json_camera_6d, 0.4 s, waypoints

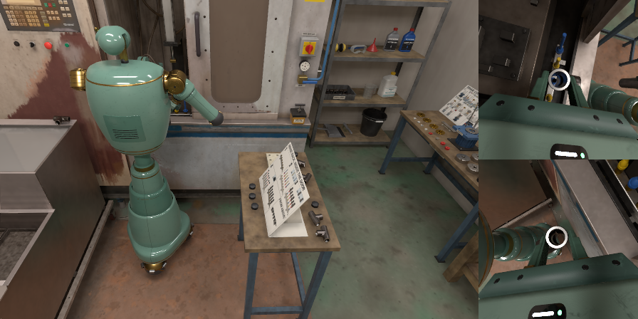R -469 -299 1909, -55 57 60, 24 -59 78, 38. L -539 -518 2084, 52 65 55, 7 61 -79, 37. Base. Camera 1991, 3 -80 -61
{"right": {"position": [-0.469, -0.299, 1.909], "rotation": [-0.799, -0.572, -0.189, 0.236, -0.586, 0.775], "gripper": 0.038}, "left": {"position": [-0.539, -0.518, 2.084], "rotation": [0.853, -0.445, -0.275, 0.066, 0.613, -0.788], "gripper": 0.037}, "base": [0.000, 0.000, 0.000]}

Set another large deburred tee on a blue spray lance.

{"right": {"position": [-0.469, -0.300, 1.907], "rotation": [-0.798, -0.573, -0.190, 0.236, -0.586, 0.775], "gripper": 0.000}, "left": {"position": [-0.540, -0.511, 2.089], "rotation": [0.851, -0.447, -0.275, 0.066, 0.612, -0.788], "gripper": 0.027}, "base": [0.000, 0.000, 0.000]}
